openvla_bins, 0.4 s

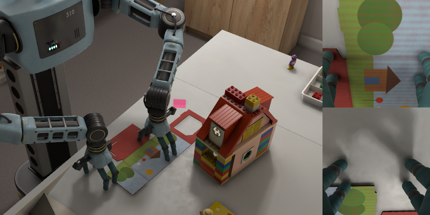R -199 221 1376, -3 74 68, -74 -47 49, 78, tips 19 -47 131, 19 47 131, -19 47 131, -19 -47 131. L -16 133 1482, -3 74 67, 75 46 -48, 112, tips 19 66 131, 19 -67 131, -19 -67 131, -19 66 131. Base. Camera 1111, 3 -74 -67

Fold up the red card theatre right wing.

133 111 120 162 150 106 178 128 128 128 128 128 128 128 128 128 128 128 128 128 128 128 128 128 128 232 128 128 128 128 129 128 128 128 128 128 128 128 128 128 128
